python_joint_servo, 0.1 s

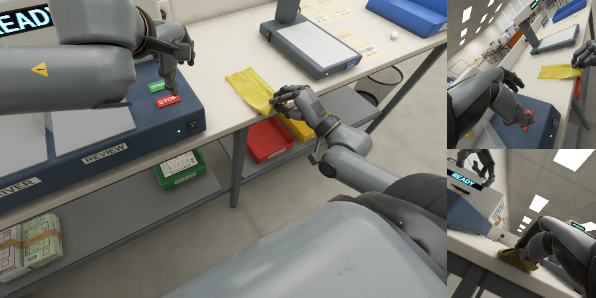R joints -47 50 6 129 45 22 7, 442 -371 841, 83 26 -49, 51 0 86, 0, tips 15 36 125, 24 50 125, 6 50 125, -13 48 121. L joints 105 49 -86 124 59 -53 75, 485 -131 991, 13 -12 -98, -75 64 -17, 64, tips 17 -7 123, 27 -87 125, 6 -87 125, -13 -40 67. Torso joints 530. Head -28 56. Camera 113 -33 1273, 50 -26 -83, -47 -88 0
right.servo_j([-0.828, 0.879, 0.110, 2.258, 0.785, 0.380, 0.121])
right.gripper.move(0.000)
right.move_thumb(0.015, 0.036, 0.125)
right.move_index(0.024, 0.050, 0.125)
right.move_middle(0.006, 0.050, 0.125)
right.move_ring(-0.013, 0.048, 0.121)
left.servo_j([1.827, 0.857, -1.510, 2.170, 1.026, -0.917, 1.309])
left.gripper.move(0.064)
left.move_thumb(0.017, -0.007, 0.123)
left.move_index(0.027, -0.087, 0.125)
left.move_middle(0.006, -0.087, 0.125)
left.move_ring(-0.013, -0.040, 0.067)
torso.move(0.530)
head.move(-0.489, 0.976)

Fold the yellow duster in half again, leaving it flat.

right.servo_j([-0.817, 0.859, 0.230, 2.347, 0.844, 0.073, 0.169])
right.move_thumb(0.018, 0.052, 0.120)
right.move_index(0.023, 0.041, 0.122)
right.move_middle(0.006, 0.045, 0.123)
left.move_thumb(0.017, -0.006, 0.124)
left.move_index(0.028, -0.087, 0.125)
left.move_ring(-0.013, -0.041, 0.066)
head.move(-0.487, 0.975)
